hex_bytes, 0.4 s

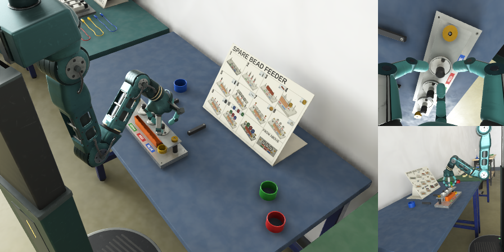R -114 976 1035, 0 100 0, -91 0 -41, 50, tips 0 -34 141, 29 16 141, -29 17 141. Base. Camera 1078, -1 69 73, 100 1 0

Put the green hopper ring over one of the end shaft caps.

9D96CE5977EA80A93471680076B85286D83F83A79683E839800800800
